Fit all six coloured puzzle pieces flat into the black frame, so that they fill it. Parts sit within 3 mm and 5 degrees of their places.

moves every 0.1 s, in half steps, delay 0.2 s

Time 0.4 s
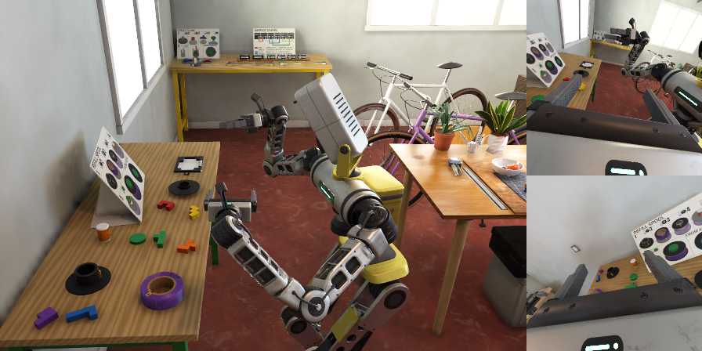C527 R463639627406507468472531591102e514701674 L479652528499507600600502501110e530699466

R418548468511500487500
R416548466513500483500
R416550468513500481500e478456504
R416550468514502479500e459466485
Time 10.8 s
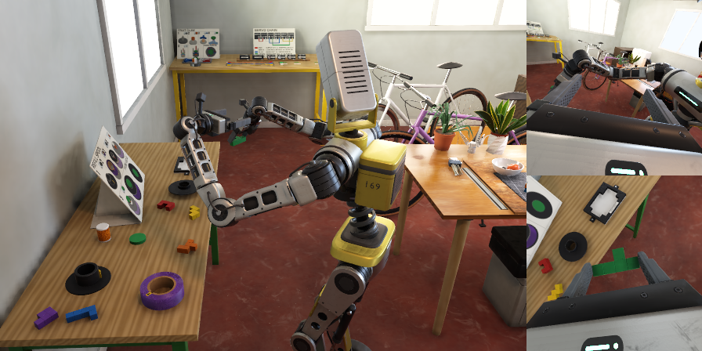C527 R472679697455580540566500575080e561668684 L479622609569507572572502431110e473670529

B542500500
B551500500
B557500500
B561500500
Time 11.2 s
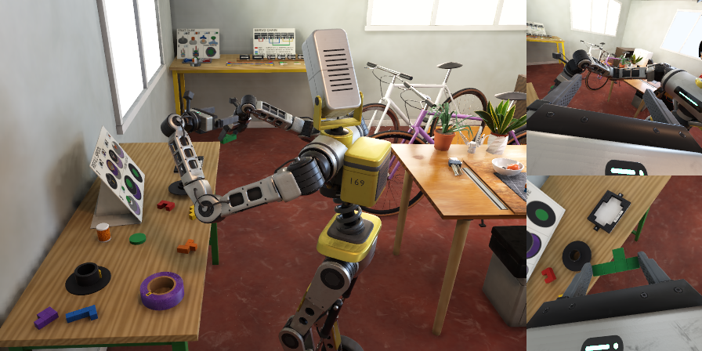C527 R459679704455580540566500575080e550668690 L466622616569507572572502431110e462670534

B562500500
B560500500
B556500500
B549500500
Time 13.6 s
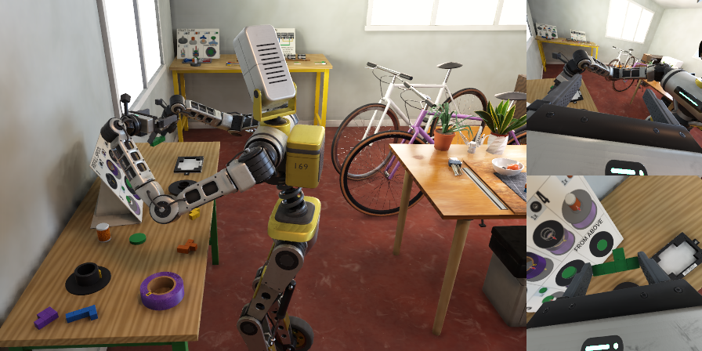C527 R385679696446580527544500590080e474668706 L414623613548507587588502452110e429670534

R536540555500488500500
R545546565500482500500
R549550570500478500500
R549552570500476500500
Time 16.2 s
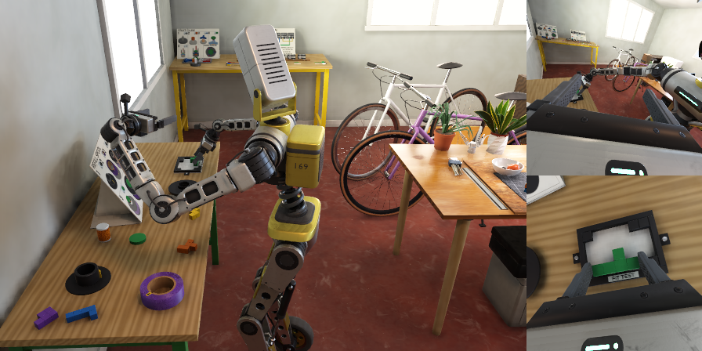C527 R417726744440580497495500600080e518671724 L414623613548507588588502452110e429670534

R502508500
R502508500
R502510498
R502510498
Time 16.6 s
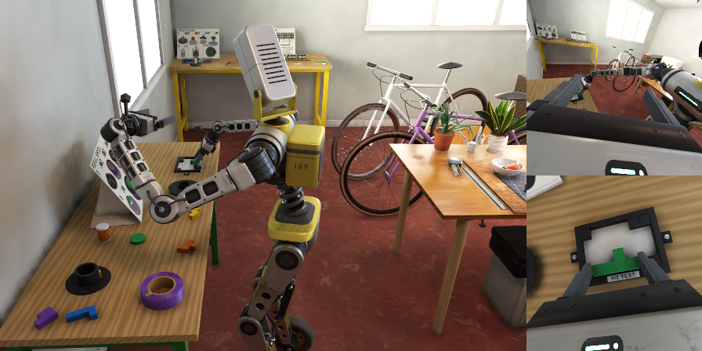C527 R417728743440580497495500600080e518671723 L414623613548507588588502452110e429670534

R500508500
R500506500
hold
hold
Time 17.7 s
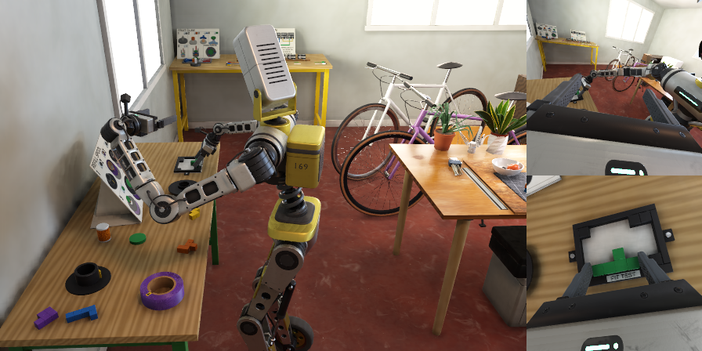C527 R417730743440580498496500600080e518672723 L414623613548507588588502452110e429670534

hold
R502494500
R508486501
R515472493500498500500
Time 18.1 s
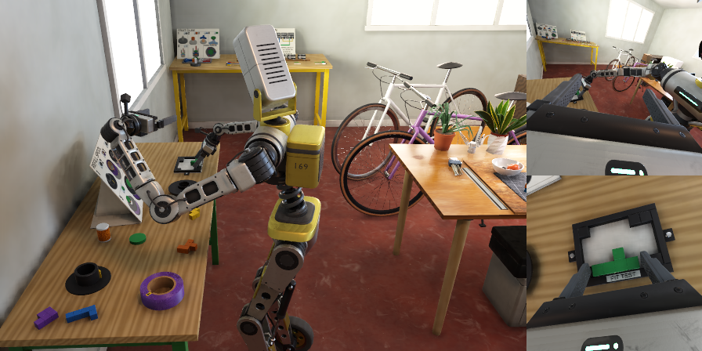C527 R417730743440580498496500600088e518672723 L414623613548507588588502452110e429670534

R520448473500492500500
R522438449500480500472
R518450423498464498500
R509468406498452498500
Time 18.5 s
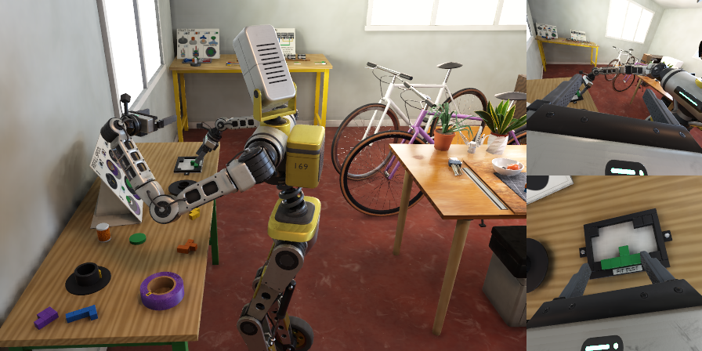C527 R421721739440580495491499600086e522667725 L414623613548507587588502452110e429670534

R505482408500446500500
R502490410500444500500
R500494412500442498500
R500498414500442498500
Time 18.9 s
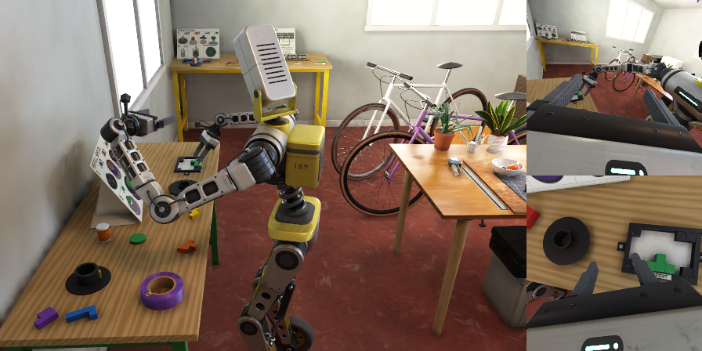C527 R423715720446580474456499590060e525663727 L414623613548507587588502452110e429670534

R500500416500444498500
R502500416500444500500
R502500416500444500500
R502500418500444498500
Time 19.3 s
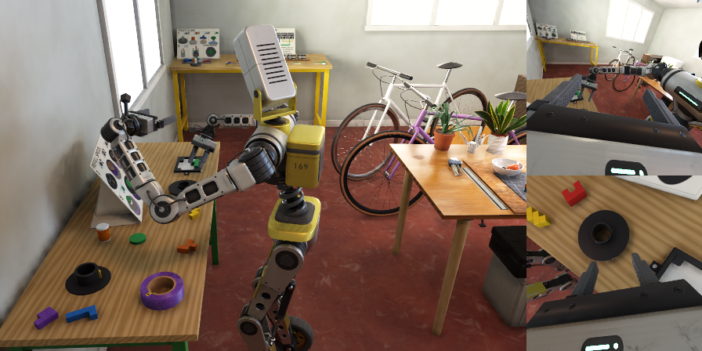C527 R423715701463581454422500562060e517669724 L414623613548507588588502452110e429670534

R504500420500444498500
R504500420500444500500
R504500420500444500500
R504500422502444500500
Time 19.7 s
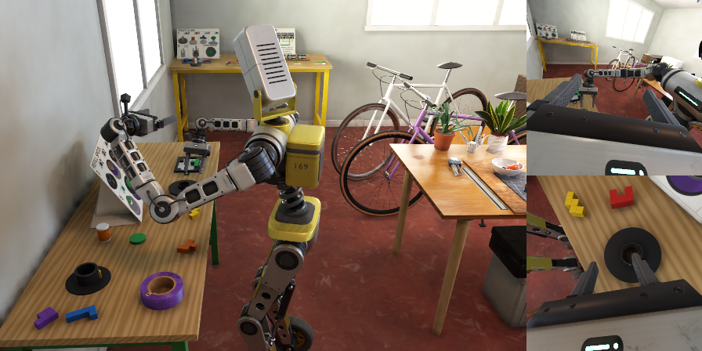C527 R424715683486581443403500523060e505674720 L414623613548507588588502452110e429669534

R504500422502444500500
R504500422500444498500
R503500424500444500500
R503502424502444500500
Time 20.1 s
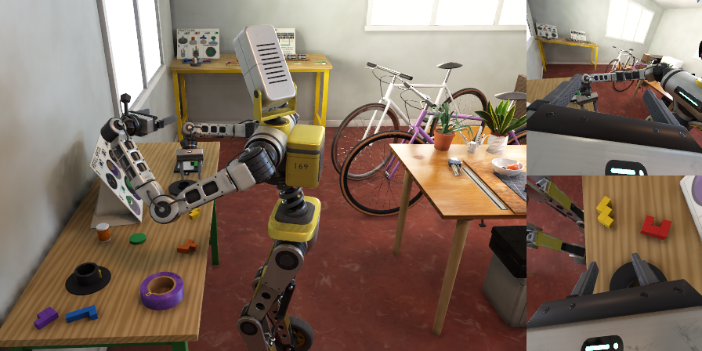C527 R425715665512582444402500480060e491677713 L414623613548507588588502452110e429669534

R503504424502444500500
R504506422500448500500e438486447
R504508420500456502500e443474456
R503512424500466502500e453482455
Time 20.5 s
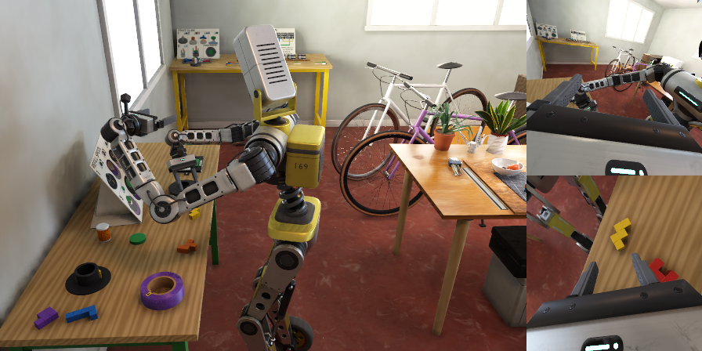C527 R426715648534582454420501440060e475678701 L414623613548507588588502452110e429669534

R507516436500480500500
R507518452500492500500
R508516473
R507512486500500500500
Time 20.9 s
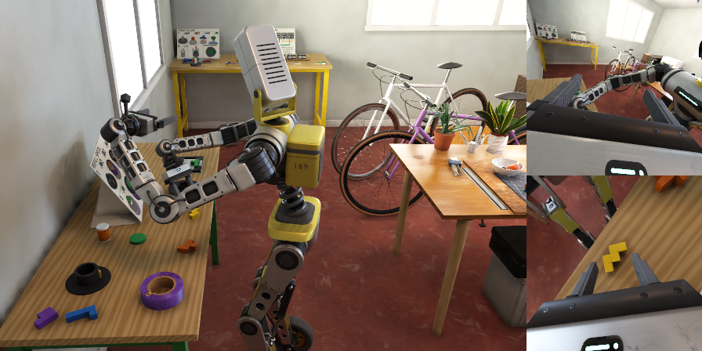C527 R427718633543582463435500424060e465674691 L414623613548507588588502452110e429669534

R502506494
hold
hold
hold
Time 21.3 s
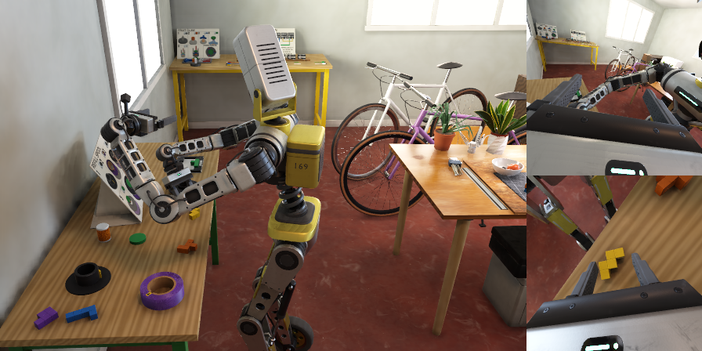C527 R428720630544582464435501424060e465676689 L414623613548507588588502452110e429670534

R504506496
R511514491
R519526485500498500500
R521536481
R519536481500498502500
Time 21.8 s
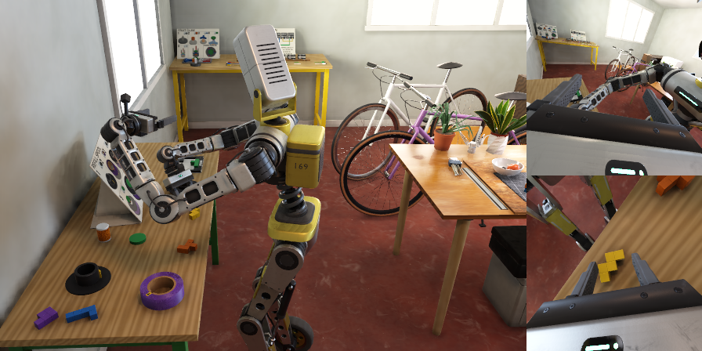C527 R430722628543582464435500424060e465677688 L414623613548507588588502452110e429670534

R513530487
R509522493500500500500
R504514496
hold
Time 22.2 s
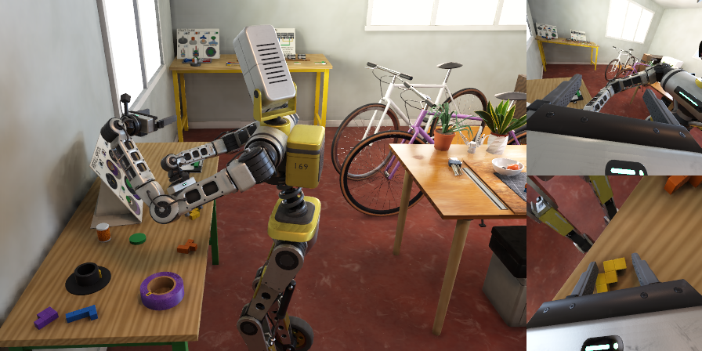C527 R433730625543583464436500423060e468681687 L414623613548507588588502452110e429670534

R500502500
R500500500500500500460
R500500500500500500460
R500500500500500500460
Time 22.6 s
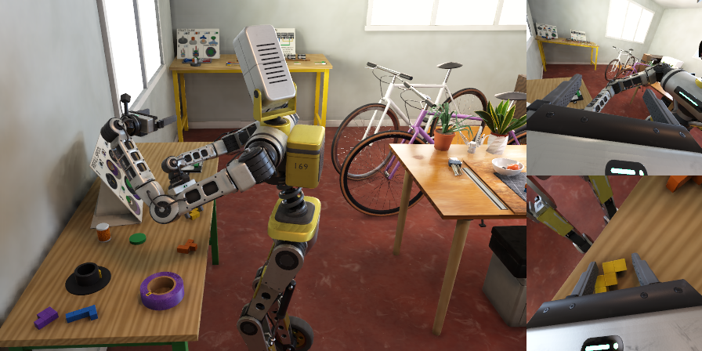C527 R434731625543583464436500423060e468681687 L414623613548507588588502452110e429670534

R500500500500500500490
R500500500500500500490
R500500500500500500490
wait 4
R500486502
R500468504
R497444516500506500500
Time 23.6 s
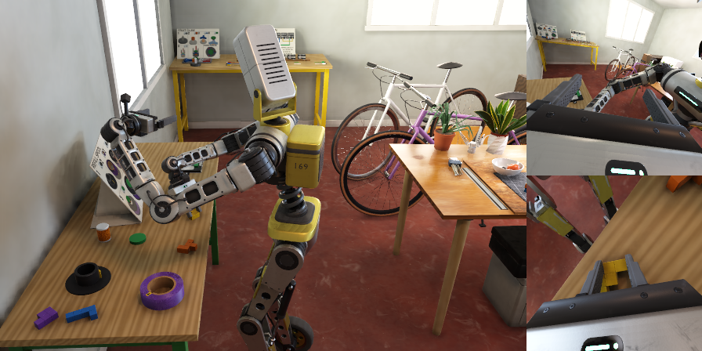C527 R434731625543583464436500423039e468681687 L414623613548507588588502452110e429670534

R496428532500514500500
R490434553500528500500
R487452567500544498500
R487470567498552498500
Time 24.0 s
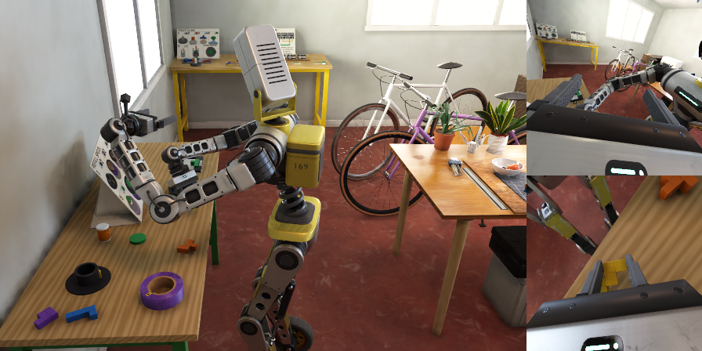C527 R433722627542583463433500425039e468677692 L414623613548507588588502452110e429670534

R488484559500556500500
R486490555500558500500
R484494553500556500500
R486498553500556500500
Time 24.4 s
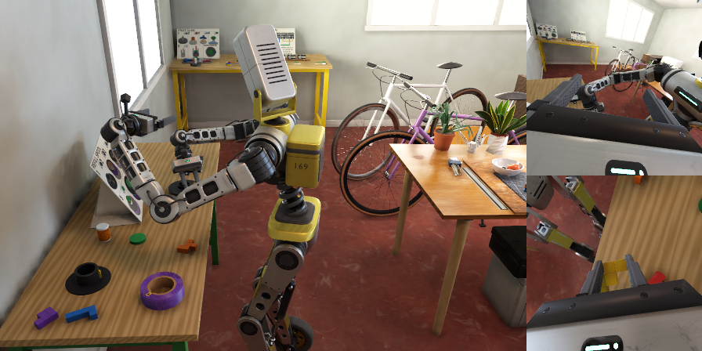C527 R430712642524583449410500457039e479675706 L414623613548507588588502452110e429670534

R486498555500556500500
R486498557500556500500
R486500557500558500500
R486500557500558500500
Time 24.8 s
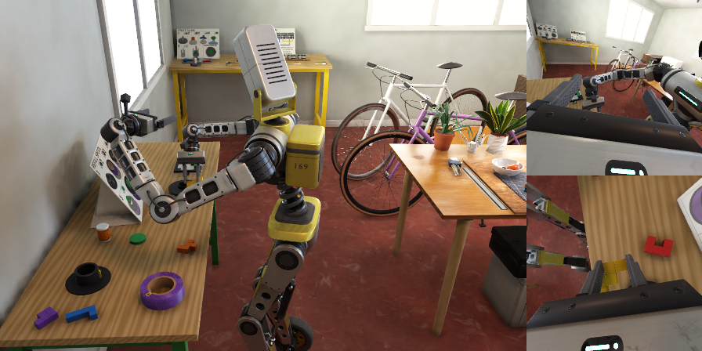C527 R427711655500583444400500500039e492673716 L414623613548507588588502452110e429670534

R486500557500556500500
R486502559500556500500
R488500559500558500500
R488500561500558500500
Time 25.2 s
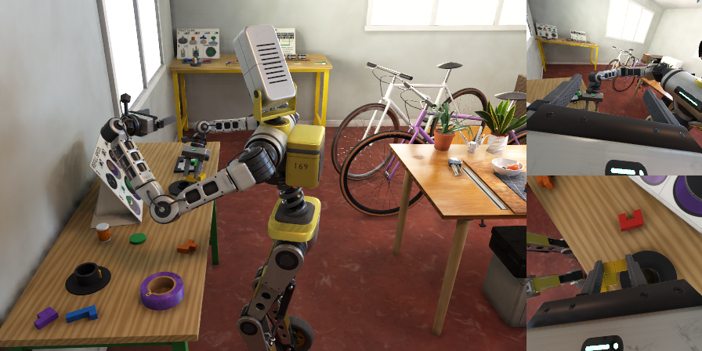C527 R424711667476583449410500543039e504670722 L414623613548507588588502452110e429670534

R488500561500556500500
R490500561500556500500
R489500563500558500500
R491500564500558498500
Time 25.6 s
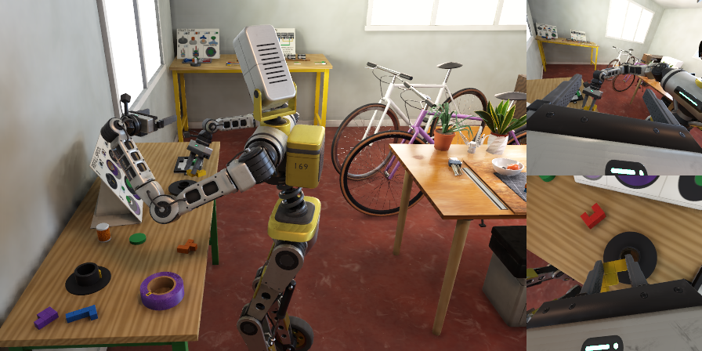C527 R421711681457583464436500577039e513666725 L414623613548507588588502452110e429670534

R491500564500558500500
R491500564500558500500
R493500564500558500500
R493500564500558500500
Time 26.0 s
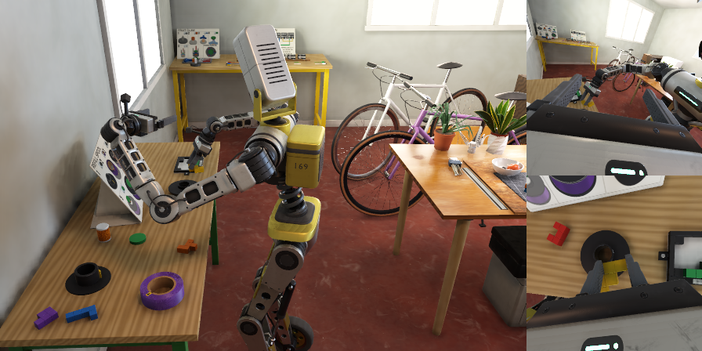C527 R419711695445583486476500597039e517663727 L414623613548507588588502452110e429670534

R495500564500556500500
R495502564500556498500
R498502562500558498500
R498500562500558500500
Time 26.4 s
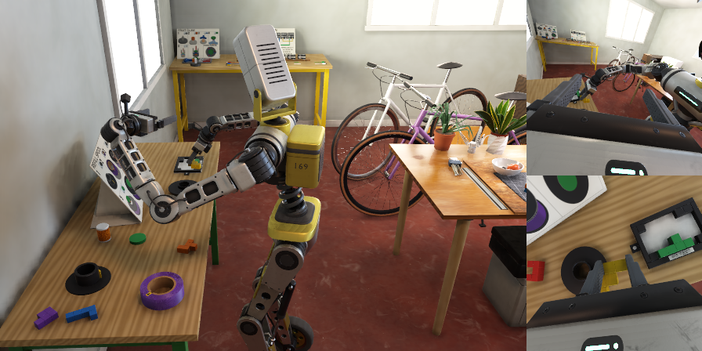C527 R417711709444583511519500598039e516665726 L414623613548507588588502452110e429670534

R498498562500558500500
R500500562500558500500
R500502562500558500500
R500502560502556500500
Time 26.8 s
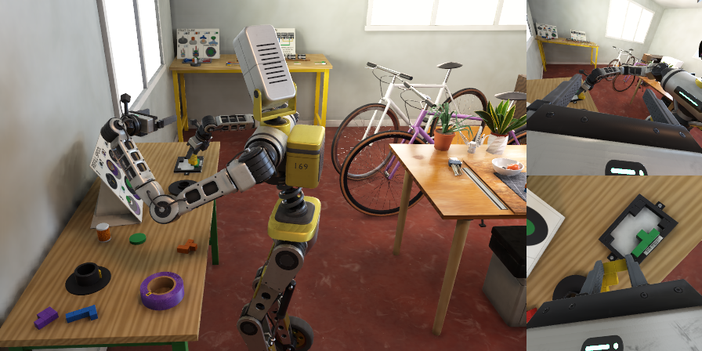C527 R417711722453583530555500583039e511669724 L414623613548507588588502452110e429669534

R502504560502556500500
R501506564500558500500
R499510568500556500500e449500482
R499520572500548500500e451490486
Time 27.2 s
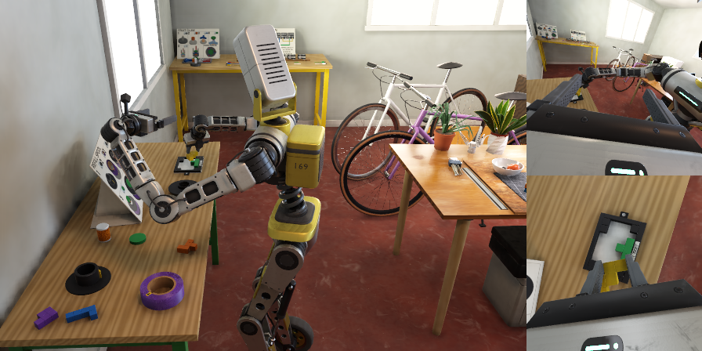C527 R417712737473583549588501547039e503672720 L414623613548507588588502452110e429669534

R499530572500538500500e457486489
R498538556500524500500e467486492
R497542536502512500500e478492494
R499534516e490496497
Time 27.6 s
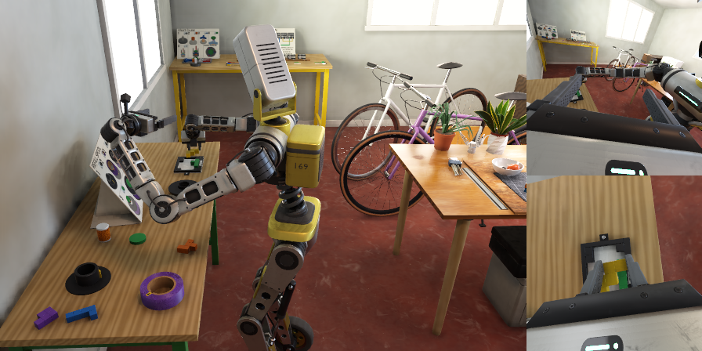C527 R417716753494583555599500511039e492671717 L414623613548507588588502452110e429669534

R500522504500500500500e496498500
R500510500
hold
R500500500
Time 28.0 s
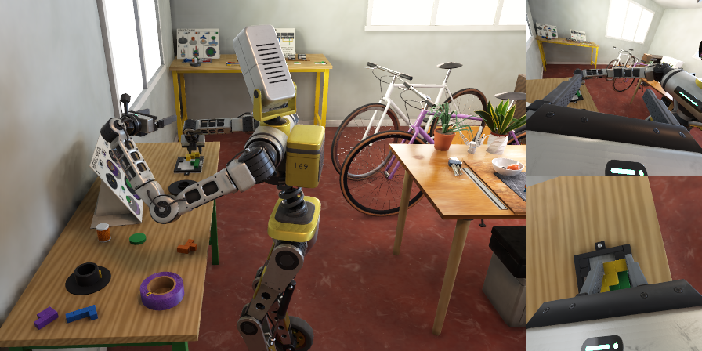C527 R416723758497583556600500505039e489670716 L414623613548507588588502452110e429670534

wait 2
R498502502
R498504504
R498506502
R500508500
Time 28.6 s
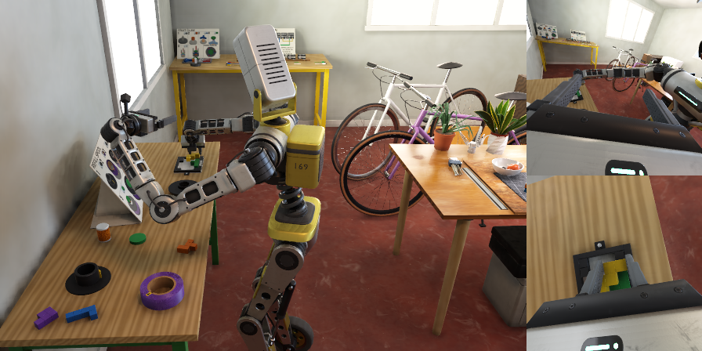C527 R416724758497583556600500505039e489670716 L414623613548507588588502452110e429670534

R500512498
R500512500
R500510500
R500510500
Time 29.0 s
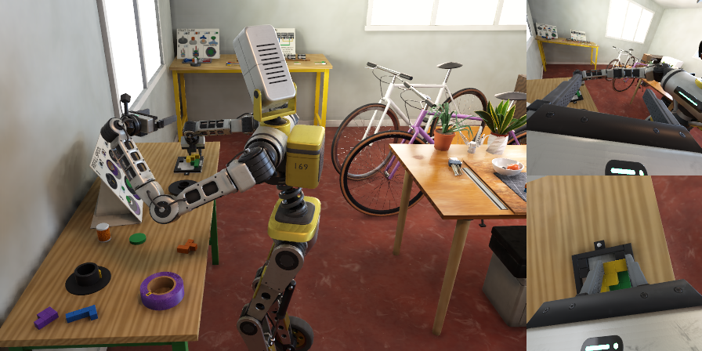C527 R416726758497583556600500505039e488670715 L414623613548507588588502452110e429670534

R500510498
R502510498
R502512500
R500510500
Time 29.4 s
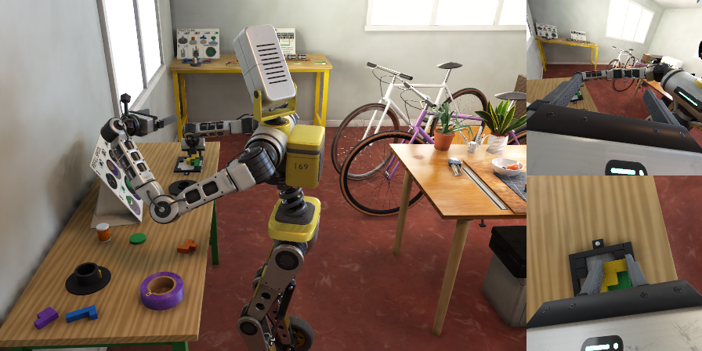C527 R416728758497583556600500505039e488671715 L414623613548507588588502452110e429670534

R500506500
hold
hold
R500504500498500500514
